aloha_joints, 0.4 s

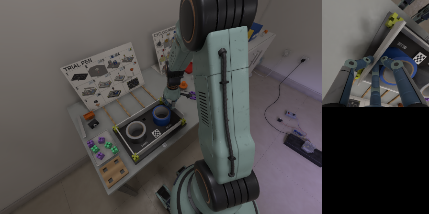R joints 26 23 118 7 35 -122, 359 -179 92, -4 3 -100, -1 100 3, 2, tips 0 -12 147, 6 4 146, -6 4 146. Torso joints 270. Base. Camera 31 163 710, 46 -38 -80, -63 -78 0
[0.448, 0.408, 2.051, 0.124, 0.609, -2.133, 0.01, 0.000, -0.012, 0.147, 0.006, 0.004, 0.146, -0.006, 0.004, 0.146, 0.270, 0.000, 0.000, 0.000]

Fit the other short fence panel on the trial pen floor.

[0.450, 0.415, 2.063, 0.155, 0.564, -2.154, 0.03, 0.000, 0.007, 0.135, -0.002, -0.010, 0.138, 0.003, -0.011, 0.137, 0.270, 0.000, 0.000, 0.000]
